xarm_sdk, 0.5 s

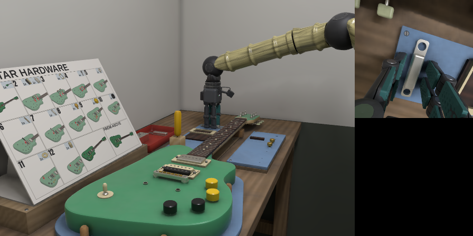R 785 -779 16, 0 0 -100, 10 99 0, 34. Base. Camera 469 568 379, 32 -92 -24, -94 -33 0
arm.set_servo_cartesian([785.5, -778.8, 16.4, 179.9, -0.1, 174.0])
arm.set_gripper_position(260)
base.move(0.0, 0.0, 0.0)

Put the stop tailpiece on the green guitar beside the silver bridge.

arm.set_servo_cartesian([785.8, -778.8, 17.0, 179.8, 0.0, 174.0])
arm.set_gripper_position(78)
